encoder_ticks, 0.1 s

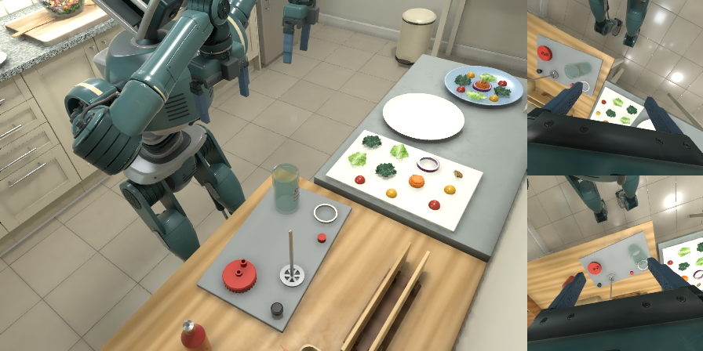R joints 117 26 -71 110 -55 109 -78, 300 -68 1233, 0 0 -100, 14 99 0, 110. L joints -10 124 42 120 -38 87 -123, 306 224 1216, -1 -21 -98, -16 97 -20, 110. Torso joints 422. Base. Camera 791 -590 1715, -43 56 -71, 83 55 -7
3381,2346,1245,3294,1427,3284,1156,110,1938,3463,2527,3408,1618,3034,649,110,422,0,0,2048

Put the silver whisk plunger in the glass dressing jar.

3407,2368,1193,3292,1428,3255,1161,110,1928,3419,2501,3410,1609,2997,668,110,422,0,0,2048
